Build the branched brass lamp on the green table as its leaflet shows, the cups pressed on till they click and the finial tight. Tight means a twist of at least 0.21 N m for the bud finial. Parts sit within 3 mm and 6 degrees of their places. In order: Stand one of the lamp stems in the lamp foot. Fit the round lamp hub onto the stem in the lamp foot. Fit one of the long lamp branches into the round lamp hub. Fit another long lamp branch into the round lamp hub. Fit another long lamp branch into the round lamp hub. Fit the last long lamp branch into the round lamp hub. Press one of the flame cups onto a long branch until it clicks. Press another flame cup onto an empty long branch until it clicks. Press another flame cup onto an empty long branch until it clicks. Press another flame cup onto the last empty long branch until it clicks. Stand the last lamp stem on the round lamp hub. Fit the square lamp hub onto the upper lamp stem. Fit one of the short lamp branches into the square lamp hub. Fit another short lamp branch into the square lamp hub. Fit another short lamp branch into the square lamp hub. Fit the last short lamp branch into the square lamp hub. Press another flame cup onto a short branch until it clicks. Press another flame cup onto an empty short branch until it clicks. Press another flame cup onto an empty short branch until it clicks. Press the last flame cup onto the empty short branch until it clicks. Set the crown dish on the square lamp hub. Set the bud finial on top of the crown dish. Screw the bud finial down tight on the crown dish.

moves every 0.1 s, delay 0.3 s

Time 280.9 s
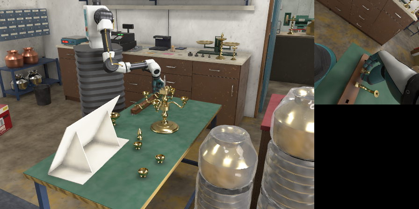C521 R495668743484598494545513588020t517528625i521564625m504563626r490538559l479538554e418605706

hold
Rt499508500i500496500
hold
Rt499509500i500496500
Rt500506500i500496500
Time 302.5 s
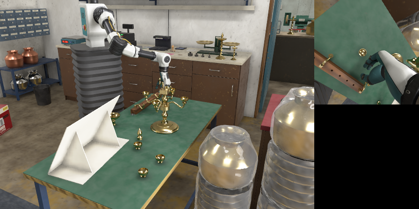C521 R501647694441579515577561481020t516528625i521563625m504563625r490538559l479538554e437566667

R491509525511474492500
R491508526510474491500
R491508526510474489500
R490508526510474488500
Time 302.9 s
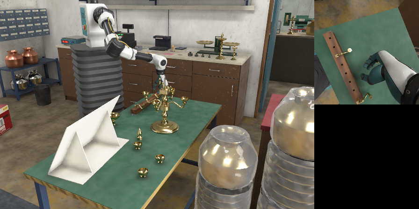C521 R497652704445584504582553523020t516528625i521563625m504563625r490538559l479538554e433569668

R490507526510475488500
R490506528510476486500
R489507529510477485500
R488506529509478485500
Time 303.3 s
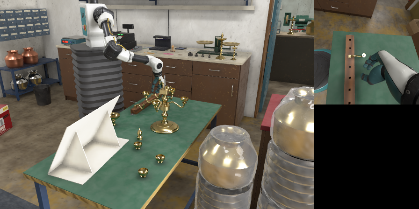C521 R494655713458591499575536555020t516528625i521563625m504563625r490538559l479538554e429573669

R489504528508479484500
R491504523507484486500
R493506515505490491500
R496505509502495495500
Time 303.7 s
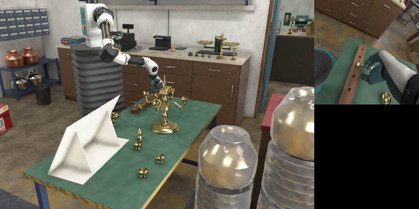C521 R491659725479598501557512582020t516528625i521563625m504563625r490538559l479538554e423577671

hold
hold
hold
R503509502501499501500
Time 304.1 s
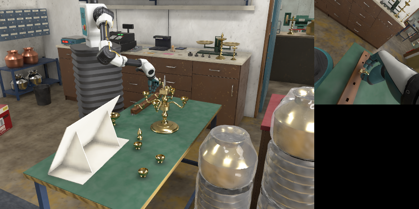C521 R489661731491600504546500589020t516528625i521563625m504563625r490538559l479538554e418581674

R505518503501499502500
R503520504
R500516503500500501500
R498509502
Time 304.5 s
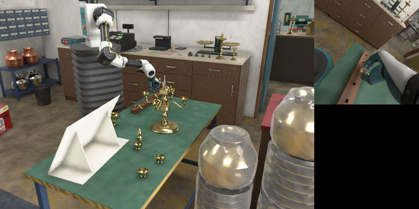C521 R490664731490599505545500589020t516528625i521563625m504563625r490538559l479538554e418583675

hold
hold
hold
Rt499508500i501496500
